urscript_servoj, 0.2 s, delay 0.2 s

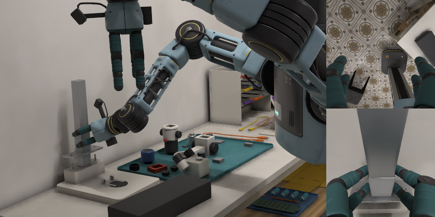R joints -59 139 26 100 31 -67 -141, 623 -429 153, 69 -62 -37, -66 -75 0, 33, tips 18 -23 130, 19 26 131, -19 26 131, -19 -23 130. L joints 133 34 -103 65 -62 115 -56, 495 237 430, 0 0 -100, 0 -100 0, 112, tips 19 66 131, 19 -66 131, -19 -66 131, -19 66 131. Torso joints 622. Base. Camera 526 1186 567, -9 -97 -20, -99 11 -5
servoj([-1.0348, 2.4251, 0.4467, 1.7419, 0.5351, -1.1676, -2.4569]) # right
rq_move(180) # right
set_thumb([0.018, -0.023, 0.130]) # right
set_index([0.019, 0.026, 0.131]) # right
set_middle([-0.019, 0.026, 0.131]) # right
set_ring([-0.019, -0.023, 0.130]) # right
servoj([2.3192, 0.5933, -1.7955, 1.1406, -1.0817, 2.0076, -0.9846]) # left
rq_move(0) # left
set_thumb([0.019, 0.066, 0.131]) # left
set_index([0.019, -0.066, 0.131]) # left
set_middle([-0.019, -0.066, 0.131]) # left
set_ring([-0.019, 0.066, 0.131]) # left
set_torso([0.622])
set_base([0.000, 0.000, 0.0000])

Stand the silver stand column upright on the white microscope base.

servoj([-1.0389, 2.4270, 0.4472, 1.7368, 0.5343, -1.1655, -2.4557]) # right
rq_move(213) # right
set_thumb([0.018, 0.003, 0.120]) # right
set_index([0.020, -0.016, 0.108]) # right
set_middle([-0.018, -0.016, 0.108]) # right
set_ring([-0.019, 0.015, 0.109]) # right
servoj([2.3200, 0.5961, -1.7953, 1.1440, -1.0814, 2.0073, -0.9836]) # left
set_base([0.000, 0.000, 0.0003])
